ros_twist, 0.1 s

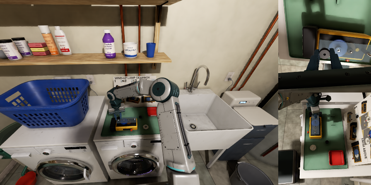R 564 252 107, 0 -1 -100, 17 -99 1, 24. Base. Camera 12 143 716, 82 -7 -57, -9 -100 0

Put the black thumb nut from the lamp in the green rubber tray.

twist: {linear: {x: 0.001, y: -0.001, z: 0.015}, angular: {x: 0.04, y: 0.00, z: -0.26}}
gripper: {position: 0.014}
cmd_vel: {linear: {x: 0.000, y: 0.000}, angular: {z: 0.00}}
